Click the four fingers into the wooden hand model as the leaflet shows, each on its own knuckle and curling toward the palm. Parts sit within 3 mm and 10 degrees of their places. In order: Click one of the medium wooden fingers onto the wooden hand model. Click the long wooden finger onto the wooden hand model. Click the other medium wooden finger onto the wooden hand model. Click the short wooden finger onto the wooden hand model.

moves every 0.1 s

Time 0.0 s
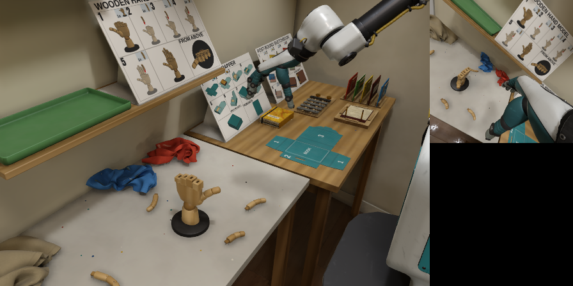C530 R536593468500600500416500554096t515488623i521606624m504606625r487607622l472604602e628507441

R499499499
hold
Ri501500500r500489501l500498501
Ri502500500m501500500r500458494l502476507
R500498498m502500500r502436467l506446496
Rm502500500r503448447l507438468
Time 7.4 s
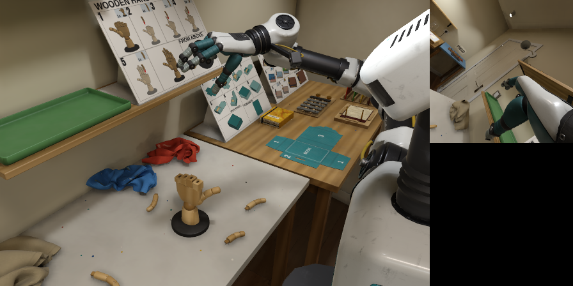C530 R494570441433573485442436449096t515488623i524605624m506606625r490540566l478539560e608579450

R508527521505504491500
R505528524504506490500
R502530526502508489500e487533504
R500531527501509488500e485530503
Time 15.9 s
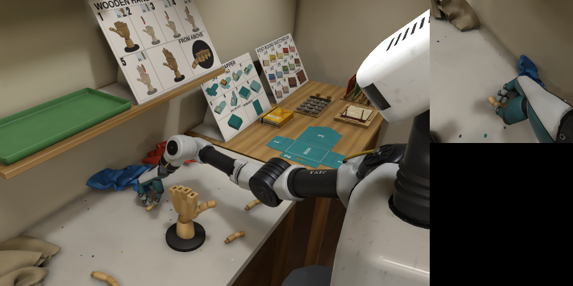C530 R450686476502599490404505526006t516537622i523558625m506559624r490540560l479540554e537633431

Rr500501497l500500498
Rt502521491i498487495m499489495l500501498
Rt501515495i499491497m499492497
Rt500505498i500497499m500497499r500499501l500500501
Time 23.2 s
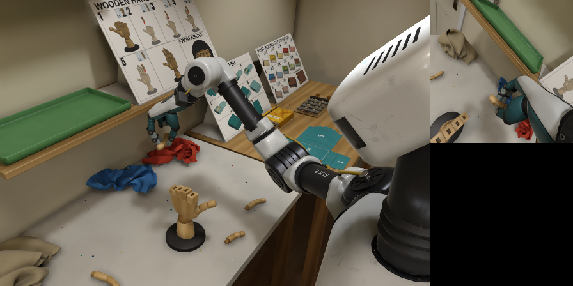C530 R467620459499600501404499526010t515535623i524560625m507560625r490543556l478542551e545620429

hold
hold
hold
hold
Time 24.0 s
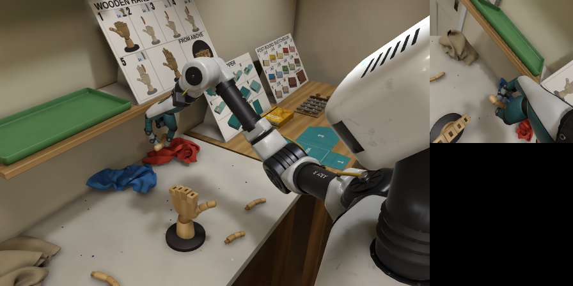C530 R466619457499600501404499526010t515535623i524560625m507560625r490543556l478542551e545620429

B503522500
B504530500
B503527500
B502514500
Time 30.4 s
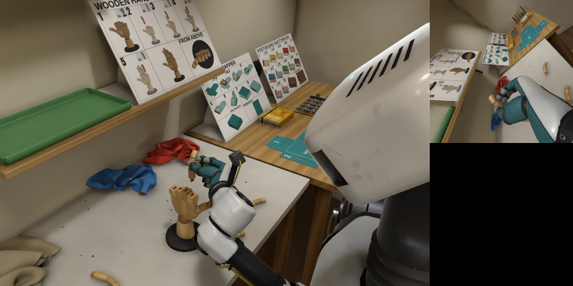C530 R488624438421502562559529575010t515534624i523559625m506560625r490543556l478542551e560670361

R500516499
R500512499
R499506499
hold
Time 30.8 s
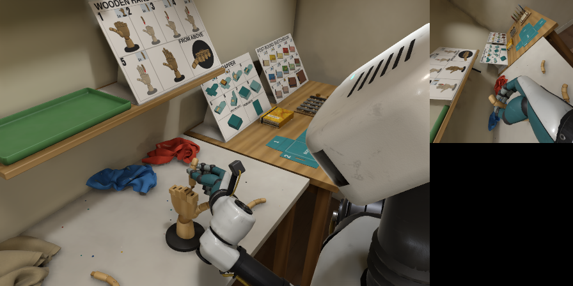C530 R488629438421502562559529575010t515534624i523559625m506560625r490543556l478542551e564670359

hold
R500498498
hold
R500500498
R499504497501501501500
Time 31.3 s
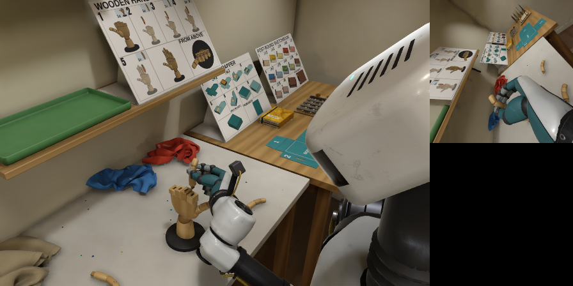C530 R488629438421502562559529575010t515534624i523559625m506560625r490543556l478542551e565670359

R499507496
R499508497
R499507498501500500500
R499506499
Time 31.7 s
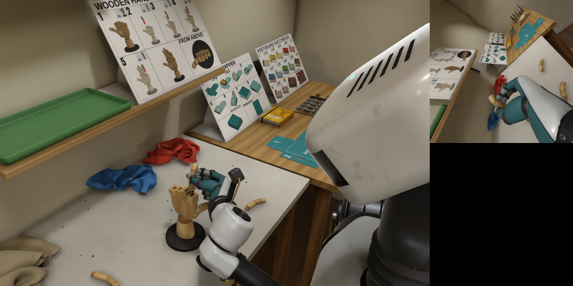C530 R488633437422501562560528575010t515534624i523559625m506560625r490543556l478542551e566671356

R500503499
Rt501517494
hold
hold
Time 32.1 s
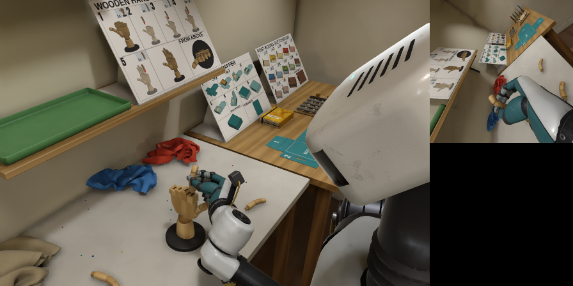C530 R488634437422500562560528575010t515534624i523559625m506560625r490543556l478542551e567670356

hold
hold
R499499500
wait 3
R499499499499500501500
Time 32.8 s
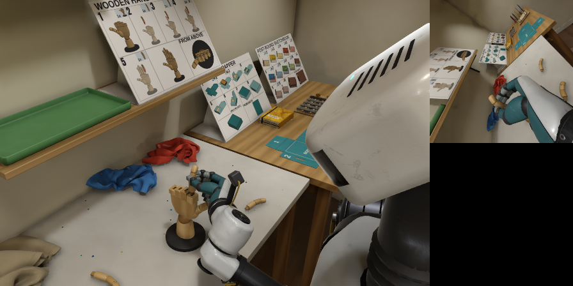C530 R488634437422500562560528575010t515534624i523559625m506560625r490543556l478542551e567670356

R499499499499499501500
R499499499
R499500499
R499501499
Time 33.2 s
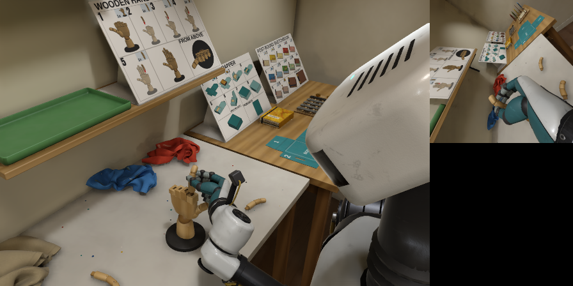C530 R488634437421500562559530575010t515534624i523559625m506560625r490543556l478542551e567670357

R499501499
R500502499
R500503499
hold
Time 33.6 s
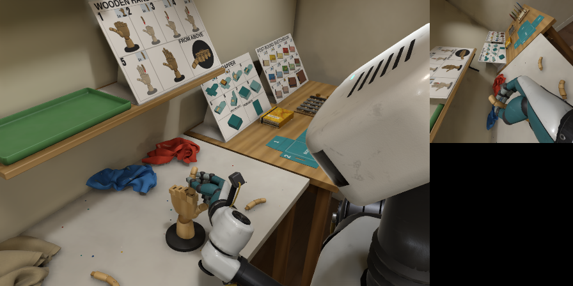C530 R488635437421500562559530575010t515534624i523559625m506560625r490543556l478542551e568670356

hold
hold
R499500499
R499502499
R499503499
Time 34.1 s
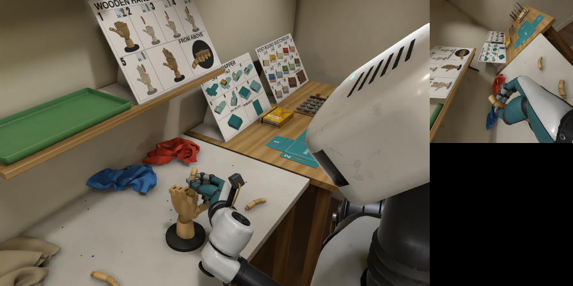C530 R488636437421500562559529575010t515534624i523559625m506560625r490543556l478542551e568670356

R499502499
R499502499
hold
hold
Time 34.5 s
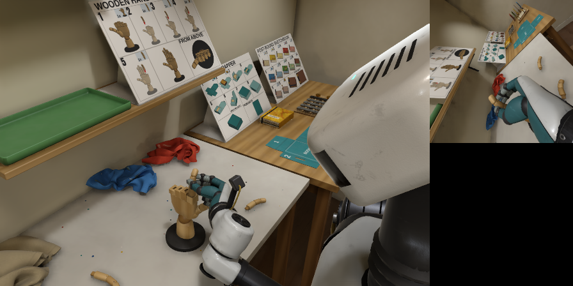C530 R488637437421500562559529575010t515534624i523559625m506560625r490543556l478542551e569670356

hold
R498502499
R498503499
hold
R498504499
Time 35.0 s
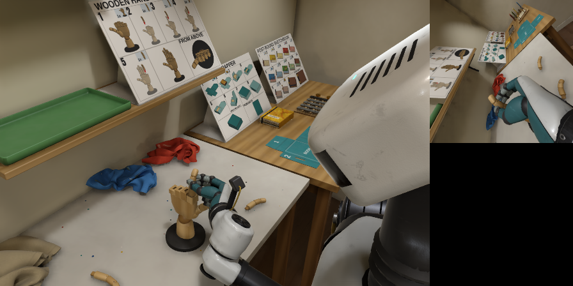C530 R488637437421499562559529575010t516534624i524559625m506560625r490543556l478542551e569670356

hold
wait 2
R498501500
R498499500
R498497499
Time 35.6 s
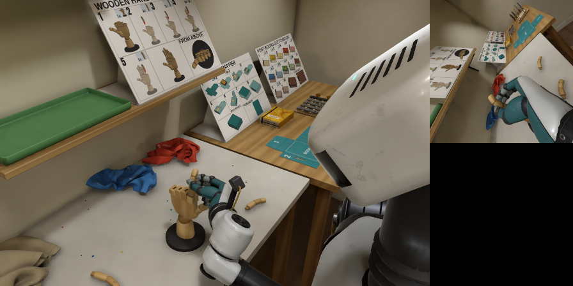C530 R488637437421500562559529575010t516534624i524559625m506560625r490543556l478542551e569670356

R498496499
R498496499
R499495499
hold
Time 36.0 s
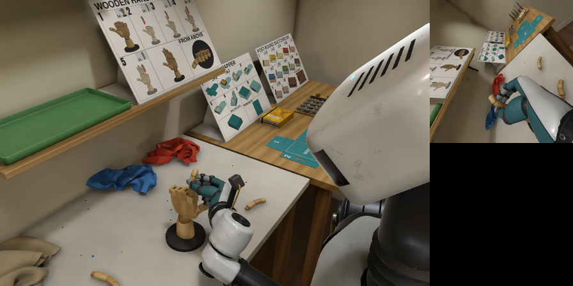C530 R488637437421501562559530575010t515535624i523559625m506560625r490543556l478542551e568670356

hold
hold
hold
R499498499
R499500499t502512496i499493498m500494498
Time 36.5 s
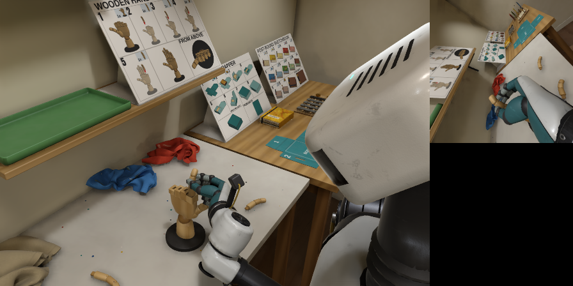C530 R488636437421500562559530575010t514535623i523559625m506560625r490543556l478542551e568670356

Rt501504499i500498499m500498499
R499500499500500500500t500499500i500501500m500501500
R499499499t500497500i500503500m500503500
Rt500495500i500505500m500505500
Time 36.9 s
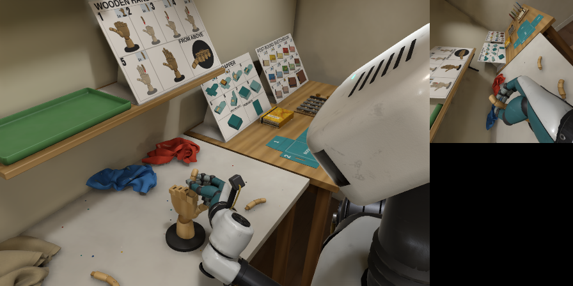C530 R488636437421500562559530575015t514532624i523562625m506563625r490543556l478542551e568670356

hold
Ri500503500r500499501l500499501
Rt500498500i500502500r500497503l500499504
Rt501493500i500506500m500505500r500498506l500499503
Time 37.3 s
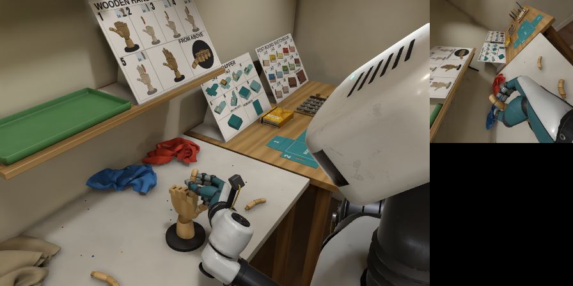C530 R488637437421500562559530575023t514529624i523566625m506566625r490541558l478541553e568670356

Rt501491501i500508500m500508500r500499504l501499506
Ri500507500r500500503
Rt500495500r500500502
Rt500498500r500500502l500500502
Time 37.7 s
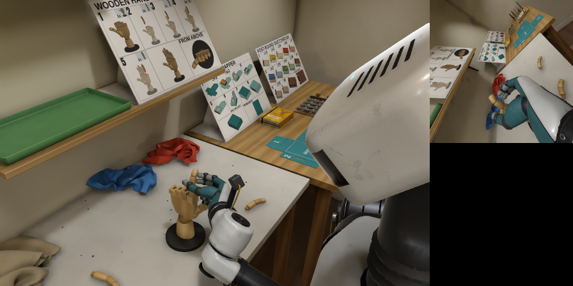C530 R488637437421500562559530575039t515520624i523574625m506574625r490540563l479540558e568670356

Rr500500502
Rr500500502l500499501
R504498496r500500502
R509496492r500500502
R515490487
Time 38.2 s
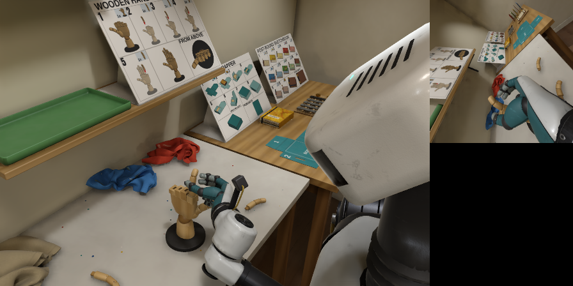C530 R490636436421500562559530575040t515519624i523574625m506574625r490540566l479539559e570670355

R518483485
R514472488
R507462493
R499457499
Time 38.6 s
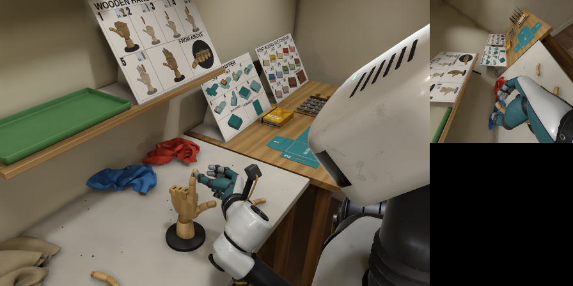C530 R495627432421500562559530575040t515519624i523574625m506574625r490540566l479539559e570670354

R494457503
R491465504
R492474504
R495486502
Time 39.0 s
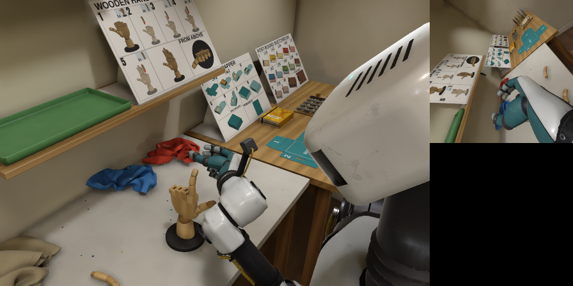C530 R492612434421500562559530575040t515519624i523574625m506574625r490540566l479539559e555670361

hold
hold
hold
B501505500
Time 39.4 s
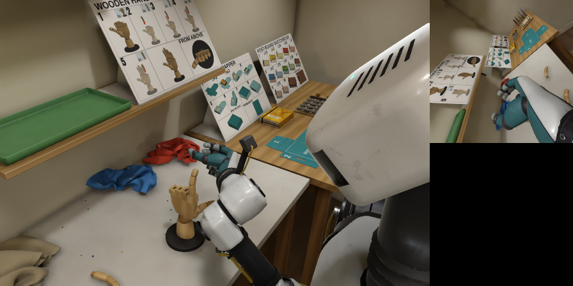C530 R492612434421500562559530575040t515519624i523574625m506574625r490540566l479539559e553670362

B502517500
B503531500
B505539500
B505537500
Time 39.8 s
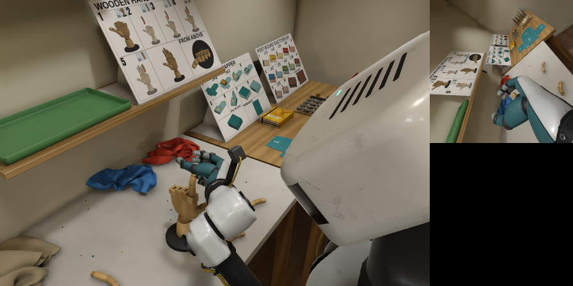C530 R485611422421500562559529575040t515519624i523574625m506574625r490540566l479539559e545670350

B503525500
hold
hold
hold
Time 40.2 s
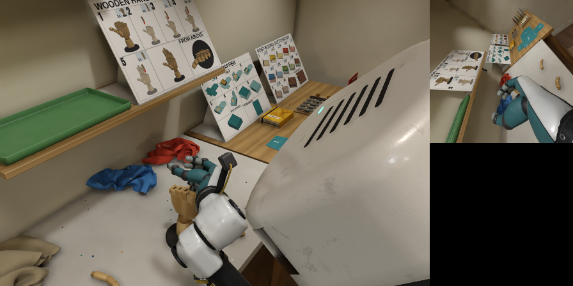C530 R482612419421500562559530575040t515519624i523574625m506574625r490540566l479539559e545669348

hold
hold
hold
hold
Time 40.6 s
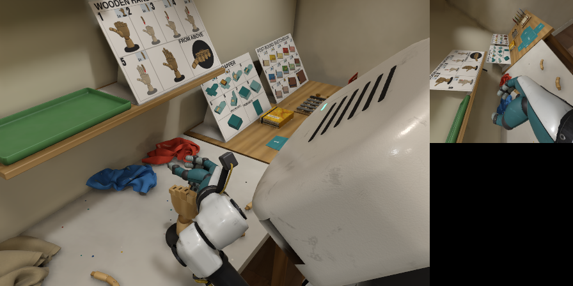C530 R482612419421500562559530575040t515519624i523574625m506574625r490540566l479539559e543670346

hold
hold
hold
hold
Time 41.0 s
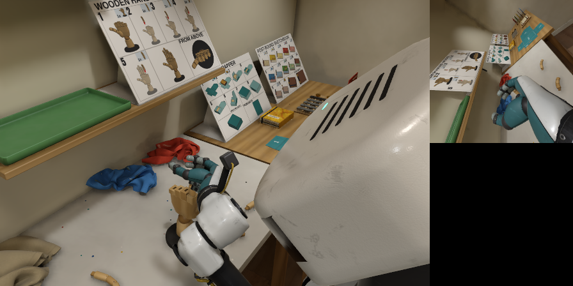C530 R483612419421500562559530575040t515519624i523574625m506574625r490540566l479539559e544670347

R494504499499500496500
R488512501497500492500
R481520503494499488500
R476524504493499485500
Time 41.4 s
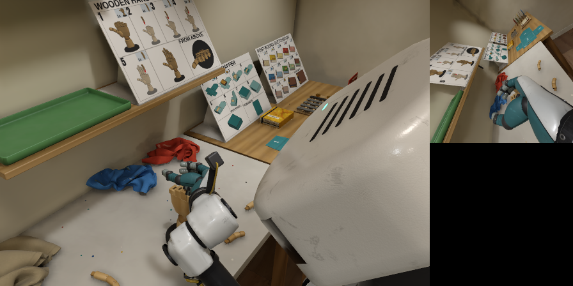C530 R479617420422510561561527574040t515519624i523574625m506574625r490540566l479539559e539670345

R473526503493498483500
R473526501493497483500t500501500
R474525499492496483500i500499500
R474525497493496483500
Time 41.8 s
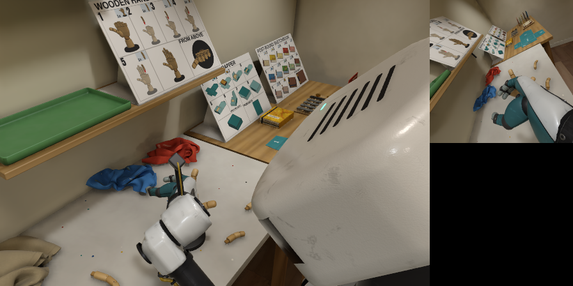C530 R467630421425537555564519574039t515520624i523574625m506574625r490540566l479539559e528668342

R475524496493496483500
R475523495493496482500t500501500
R476521495493496483500m500499500
R476521495494495483500
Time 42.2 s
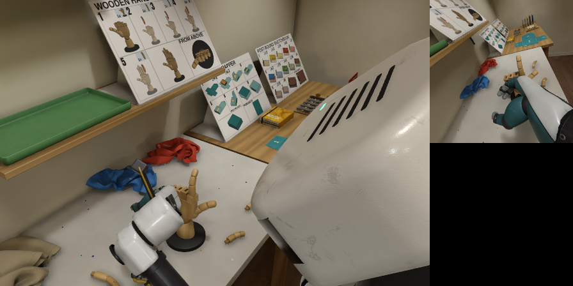C530 R457641419434559547564511576038t515521624i523573625m506574625r490540566l479539559e518665339

R476522495494495483500
R477522495494495483500t500501500
R477521494493495483500t499500500
R478521493493494483500t500501500
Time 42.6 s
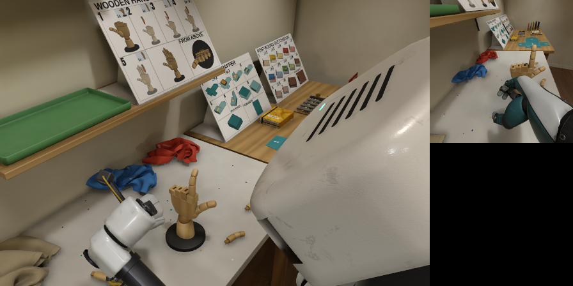C530 R448651417447577536560503580037t515521624i523573625m506573625r490540566l479539559e510661339

R478520492494494484500t499500500i500499500
R479520491494494484500t501500500
R479519491494494483500t500499500
R480519492494494483500t500501500
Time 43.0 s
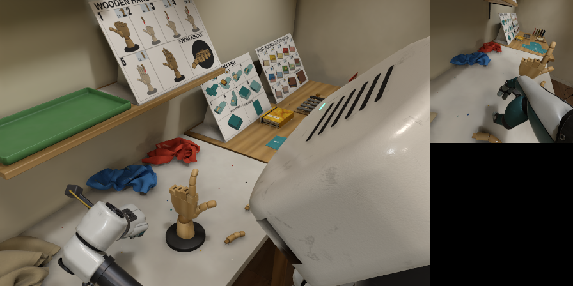C530 R441659414462589527554498584037t515521624i523572625m506573625r490540566l479539559e503657339

R481519491494494484500t500501500m500499500
R482520490494493484500t500501500
R483519489494493484500
R484518490494493484500t500501500
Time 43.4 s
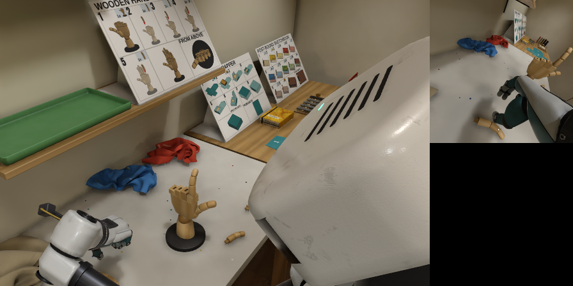C530 R434669410484598515544493590035t515522624i523572625m506572625r490540566l479539559e496652340

R485516489494493484500t500501500i500499500
R487516488494493484500t500501500
R490513489495494487500t500499500
R493509491496495490500
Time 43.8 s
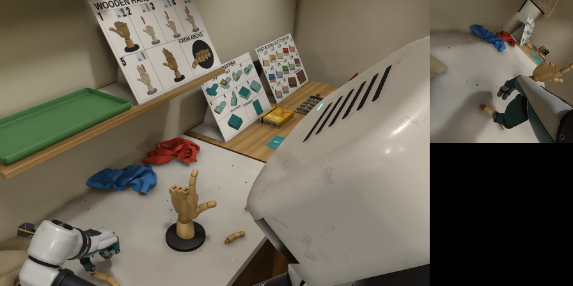C530 R429676406503600507534492594035t515522624i523571625m506572625r490540566l479539559e489645341

R497503495498497495500
hold
hold
Rt500501500
R500499499
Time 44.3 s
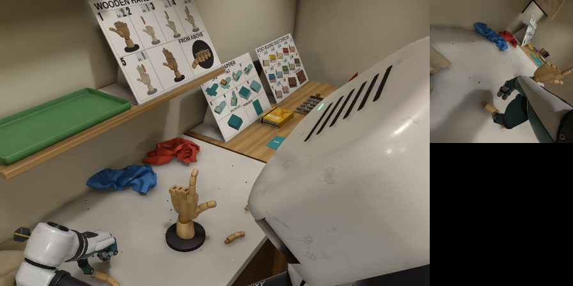C530 R429677405506600506532493594035t515522624i523571625m506572625r490540566l479539559e488644341

R500503499t500503500i500499500m500499500
R501511499t500507499i500497500m500497500r500500498l500501499
R502517499t500503500i500499500m500499500r500501500l500501500
R502518499t500499500m500499500r500500501
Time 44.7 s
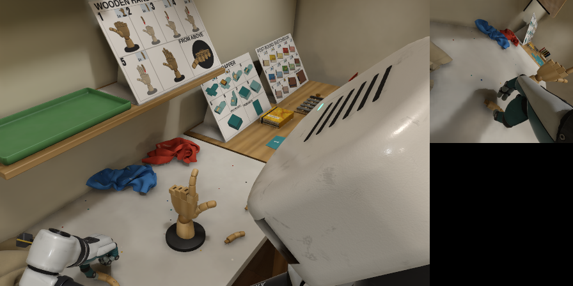C530 R429681405506600506532493594028t515527624i523569625m506570625r490540565l479539559e489645341

R501515498r500500501l500500501
R500511498
R500507498
R500503499
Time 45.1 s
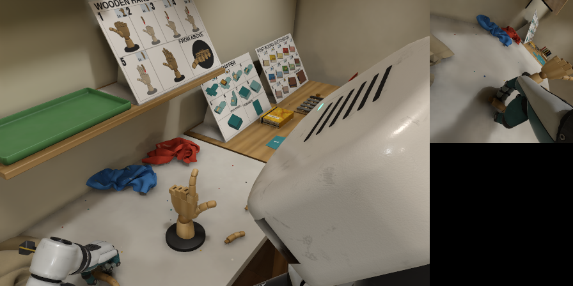C530 R429686405506600506533493594032t515524624i523570625m506570625r490540566l478539560e490646341

R501501499
hold
hold
Rt500504500i500495500m500496500
hold
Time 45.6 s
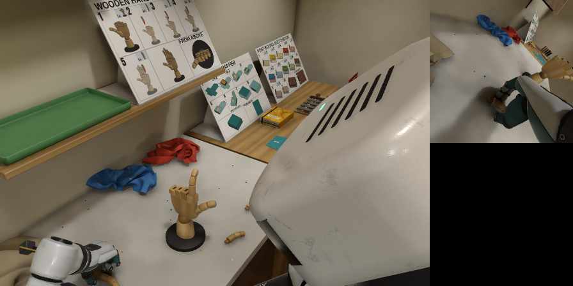C530 R429686405505600505532493594029t515524624i523568625m506568625r490540566l478539560e490646341

R501501499t500502500i500498500m500499500
Rt501508498i500498499m500498499r500500499l501500499
Rt502515496i499495498m500494498r500500497l501500497
Rt502521495i499492498m500491498
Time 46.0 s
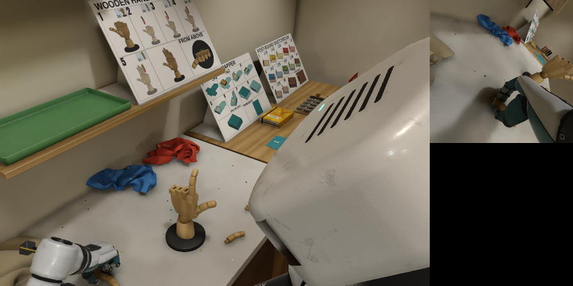C530 R429687405506600505532493594015t516534622i523563624m506564624r490540564l479539558e490646342

Rt502516496m500493498r500500497
Rt501508498m500496499r500500497l500500498
Rt500502500i500497500m500498500l500500498
Rt500509497i499493498m500495498r500500497l500500498
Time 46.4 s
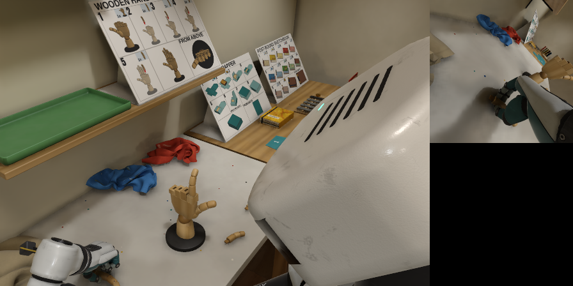C530 R429687405506600506532493594013t516535623i523563625m506563624r490540561l479540555e490646341

Rt501516494i499490497m499492496r500500497l500501498
Rt502521491i499488496m499489495l500501498
Rt502522491i499488496r500501497l500501498
Rt502523490i498486495m500488495l500501498
hold
Rt502524490i498485495r499501499l500501499
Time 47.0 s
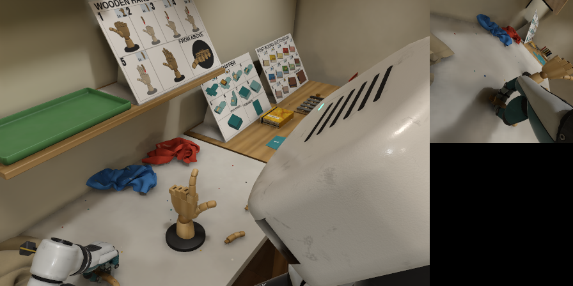C530 R429687405506600506532493594011t516536622i523562624m506562624r490541557l478541552e490646341

Rm499488495
hold
R500498499i498486495r500502499l500500499
R500495499
